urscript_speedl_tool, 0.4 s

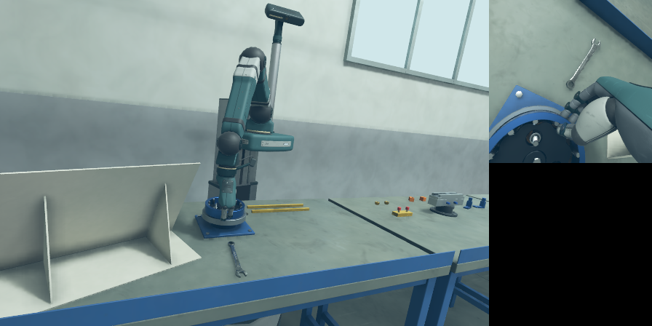R -29 325 818, -7 83 55, 7 55 -83, 9, tips 16 35 124, 22 57 125, 5 60 125. Base. Camera 404, 2 18 98, 100 -10 0

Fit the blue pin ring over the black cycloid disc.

speedl(in_tool([-0.002, 0.000, 0.002, 0.00, 0.00, 0.00]), a=5)
rq_move(255)
set_thumb([-0.004, -0.053, 0.028])
set_index([0.003, 0.027, 0.013])
set_middle([0.000, 0.022, 0.010])
set_base([0.000, 0.000, 0.000])
